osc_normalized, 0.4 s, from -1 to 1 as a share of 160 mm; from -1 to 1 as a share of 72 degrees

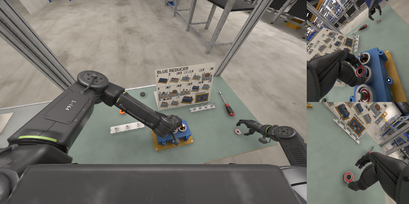R 343 -566 912, 0 0 -100, 98 21 0, 48, tips 12 8 104, 20 69 106, 5 70 105, -8 33 56, -18 33 50. L 325 -120 992, 0 0 -100, -67 74 0, 30, tips 12 -17 104, 20 -60 106, 5 -60 105, -8 -35 51, -18 -34 45. Base. Head 0 56. Camera 124 -3 1550, 56 0 -83, 0 -100 0

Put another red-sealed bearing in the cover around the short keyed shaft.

[0.000, 0.000, 0.000, 0.000, 0.000, 0.000, -0.20, 0.000, 0.000, 0.000, 0.000, 0.000, 0.000, 0.000, 0.000, 0.000, 0.000, 0.000, 0.000, 0.000, 0.000, 0.000, -0.002, 0.007, -0.023, -0.004, 0.000, 0.000, 0.63, 0.000, 0.000, 0.000, 0.000, 0.000, 0.000, 0.000, 0.000, 0.000, 0.000, 0.000, 0.000, 0.000, 0.000, 0.000, 0.000, 0.000, 0.000, 0.000, 0.000]
